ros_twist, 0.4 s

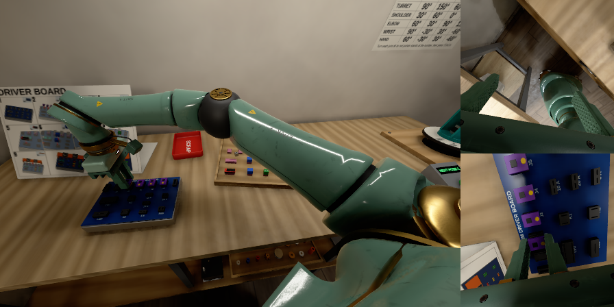R 598 10 67, 0 0 -100, -85 53 0, 23. L 452 359 237, 0 0 -100, 0 -100 0, 110. Base. Head -38 40. Camera 181 -52 415, 61 -47 -64, -61 -79 0

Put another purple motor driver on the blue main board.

right_twist: {linear: {x: 0.000, y: 0.000, z: -0.025}, angular: {x: 0.00, y: 0.00, z: 0.00}}
right_gripper: {position: 0.000}
left_twist: {linear: {x: 0.000, y: 0.000, z: 0.000}, angular: {x: 0.00, y: 0.00, z: 0.00}}
left_gripper: {position: 0.110}
cmd_vel: {linear: {x: 0.000, y: 0.000}, angular: {z: 0.000}}
head: {pan: 0.00, tilt: 0.00}
